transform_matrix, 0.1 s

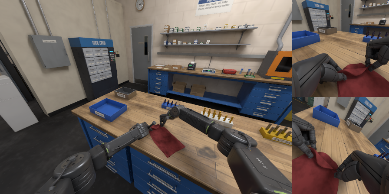R 653 -288 899, -8 19 -98, 97 24 -3, 0, tips 14 31 105, 14 43 105, 5 37 54, -9 34 48, -18 35 43. L 633 -195 898, 12 -61 -78, -97 -23 3, 0, tips 14 -33 106, 14 -45 106, 6 -37 55, -8 -34 50, -18 -33 45. Camera 144 -26 1431, 86 -23 -46, -26 -97 0
right matrix: -0.231 0.970 -0.076 0.653 0.951 0.242 0.192 -0.288 0.205 -0.028 -0.978 0.899; gripper: 0.000; thumb: 0.014 0.031 0.105; index: 0.014 0.043 0.105; middle: 0.005 0.037 0.054; ring: -0.009 0.034 0.048; little: -0.018 0.035 0.043
left matrix: 0.195 -0.973 0.122 0.633 -0.755 -0.228 -0.614 -0.195 0.625 0.028 -0.780 0.898; gripper: 0.000; thumb: 0.014 -0.033 0.106; index: 0.014 -0.045 0.106; middle: 0.006 -0.037 0.055; ring: -0.008 -0.034 0.050; little: -0.018 -0.033 0.045

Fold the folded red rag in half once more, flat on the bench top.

right matrix: -0.234 0.970 -0.063 0.639 0.950 0.242 0.198 -0.292 0.207 -0.013 -0.978 0.921; thumb: 0.015 0.054 0.096; index: 0.018 0.022 0.095; middle: 0.005 0.038 0.053; ring: -0.009 0.035 0.048
left matrix: 0.185 -0.974 0.128 0.618 -0.755 -0.224 -0.616 -0.198 0.629 0.017 -0.777 0.919; thumb: 0.015 -0.057 0.096; index: 0.018 -0.023 0.096; middle: 0.005 -0.038 0.053; ring: -0.008 -0.035 0.048; little: -0.018 -0.034 0.044
